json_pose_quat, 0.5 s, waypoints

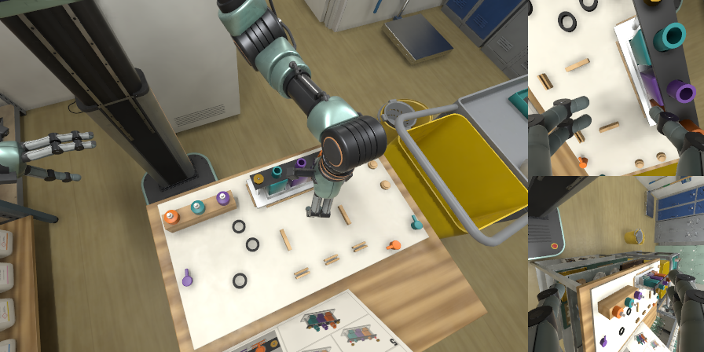R 189 -76 196, -3 76 -65, 1 65 76, 126, tips 0 -75 146, 12 74 147, -12 74 147. L 469 383 155, 0 0 -100, -88 48 0, 73, tips 0 51 146, 12 -40 143, -12 -37 140. Base. Camera 568 173 692, -32 21 -92, 43 90 5
{"right": {"position": [0.189, -0.076, 0.196], "rotation": [0.017, 0.002, -0.909, -0.416], "gripper": 0.126, "thumb": [0.000, -0.075, 0.146], "index": [0.012, 0.074, 0.147], "middle": [-0.012, 0.074, 0.147]}, "left": {"position": [0.469, 0.383, 0.155], "rotation": [0.002, 0.509, -0.861, 0.001], "gripper": 0.073, "thumb": [0.000, 0.051, 0.146], "index": [0.012, -0.040, 0.143], "middle": [-0.012, -0.037, 0.140]}, "base": [0.000, 0.000, 0.000]}

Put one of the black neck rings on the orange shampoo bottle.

{"right": {"position": [0.188, -0.076, 0.196]}, "left": {"position": [0.495, 0.282, 0.101], "rotation": [0.001, 0.509, -0.861, 0.000], "gripper": 0.051, "thumb": [0.000, 0.036, 0.135], "index": [0.012, -0.032, 0.131], "middle": [-0.012, -0.032, 0.131]}, "base": [0.000, 0.000, 0.001]}
